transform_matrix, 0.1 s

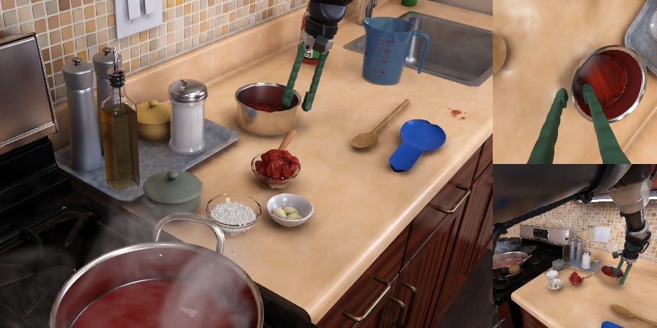R 699 -158 969, 13 13 -98, 69 70 19, 29. Camera 73 902 1559, 49 -69 -53, -79 -60 5
matrix: -0.709 0.693 0.132 0.699 0.705 0.696 0.134 -0.158 0.000 0.188 -0.982 0.969; gripper: 0.029

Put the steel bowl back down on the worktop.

matrix: -0.709 0.693 0.134 0.699 0.705 0.696 0.135 -0.158 0.000 0.190 -0.982 0.969
